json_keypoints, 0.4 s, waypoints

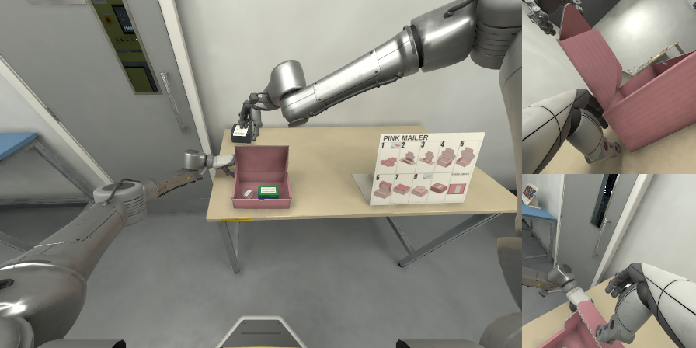R 682 45 306, -2 23 -97, 88 47 9, 60, tips 12 13 134, 25 89 135, 7 89 136, -11 90 132. L 736 94 37, 9 -56 -82, -13 81 -57, 34, tips 14 -25 134, 24 -76 136, 7 -76 135, -12 -76 132. Base. Head 0 45. Camera 140 1 636, 70 0 -71, 0 -100 0
{"right": {"points": [683.9, 17.3, 423.2, 646.4, 25.9, 302.6, 717.0, 63.4, 310.1], "thumb": [12.4, 12.6, 133.8], "index": [24.8, 88.7, 135.3], "middle": [6.8, 89.4, 135.6], "ring": [-11.2, 89.8, 131.6]}, "left": {"points": [725.3, 161.8, 135.4, 732.3, 116.3, 21.4, 739.3, 72.4, 52.1], "thumb": [14.4, -25.5, 134.2], "index": [24.5, -75.7, 135.6], "middle": [6.6, -75.7, 135.3], "ring": [-11.6, -76.4, 131.6]}, "base": [0.0, 0.0, 0.000], "head": [0.000, 0.784]}

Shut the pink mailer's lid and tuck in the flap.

{"right": {"points": [683.1, 17.8, 386.9, 662.0, 35.6, 262.4, 737.5, 71.7, 284.9], "thumb": [11.9, 10.1, 133.8], "index": [24.8, 92.7, 135.3], "middle": [6.8, 91.9, 135.6], "ring": [-11.2, 92.3, 131.6]}, "left": {"points": [724.8, 162.3, 135.6, 731.9, 117.1, 21.4, 739.0, 72.6, 52.5], "thumb": [14.2, -25.2, 134.3], "index": [24.5, -76.2, 136.0]}}
